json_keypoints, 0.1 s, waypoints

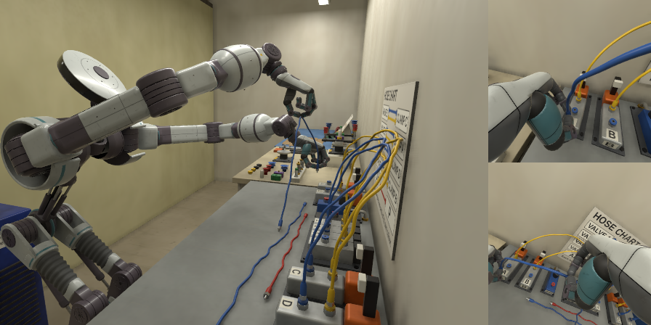R 872 247 350, 8 -1 -100, 99 -9 8, 0, tips 24 47 134, 28 66 136, 9 56 79. L 933 435 115, 29 -42 -86, -83 -56 0, 0, tips 24 -42 132, 27 -69 135, 9 -56 79. Base. Camera 1027 -892 433, -30 93 -22, 95 32 1
{"right": {"points": [862.7, 248.5, 469.2, 862.3, 247.9, 348.8, 882.2, 246.0, 350.4], "thumb": [24.4, 47.2, 134.1], "index": [28.1, 66.0, 136.0], "middle": [9.0, 56.3, 78.7]}, "left": {"points": [898.6, 484.8, 219.0, 924.7, 429.3, 115.4, 941.3, 440.5, 115.5], "thumb": [24.0, -42.3, 132.4], "index": [27.4, -69.5, 135.1], "middle": [9.0, -55.7, 78.7]}, "base": [0.0, 0.0, 0.000]}

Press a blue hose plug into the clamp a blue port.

{"right": {"points": [861.8, 248.4, 469.6, 861.8, 247.7, 349.2, 881.7, 246.1, 350.9], "thumb": [25.0, 56.1, 129.4], "index": [29.1, 57.6, 131.3], "middle": [9.0, 56.4, 78.7]}, "left": {"points": [898.8, 484.0, 220.1, 924.0, 428.9, 116.0, 940.5, 440.1, 116.0], "thumb": [25.2, -51.5, 128.2], "index": [29.2, -60.4, 129.6], "middle": [9.0, -55.8, 78.7]}, "base": [0.1, 0.0, 0.000]}
